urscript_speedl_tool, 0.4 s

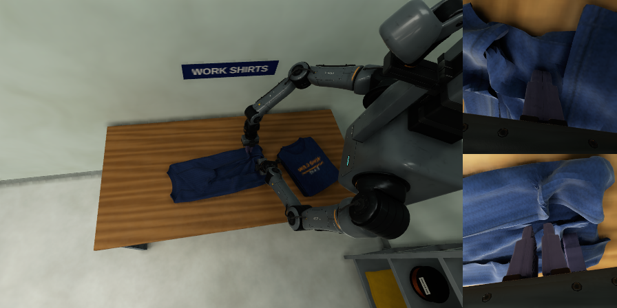R 200 1179 615, 5 98 -21, 97 0 26, 12. L 270 1254 541, -11 90 41, 23 43 -88, 0. Base. Camera 1271, 7 89 44, 100 -8 0

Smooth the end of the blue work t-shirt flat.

speedl(in_tool([0.017, 0.020, 0.071, 0.00, 0.00, 0.00]), a=5) # right
rq_move(128) # right
speedl(in_tool([0.000, 0.000, 0.000, 0.00, 0.00, 0.00]), a=5) # left
rq_move(242) # left
set_base([0.000, 0.000, 0.000])
